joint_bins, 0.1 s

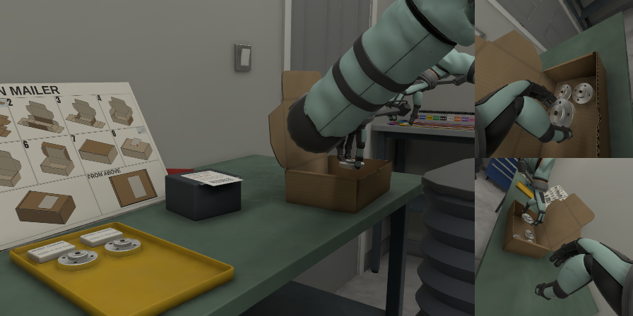R joints 15 61 6 90 132 -97 -29, 438 -400 166, 9 19 -98, 45 87 21, 44, tips 13 11 105, 18 68 105, 4 67 105. L joints 54 7 -59 92 51 -95 75, 423 -130 86, 0 1 -100, -84 55 1, 48, tips 12 -9 104, 18 -70 105, 3 -69 105. Torso joints 320. Base. Camera -114 760 276, 70 -69 -18, -70 -71 0

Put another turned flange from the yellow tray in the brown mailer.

128 128 128 128 128 128 128 139 128 128 128 128 128 128 128 128 128 125 126 123 121 120 139 125 105 128 128 128 128 128 128 128 128 128 128 128 128 128
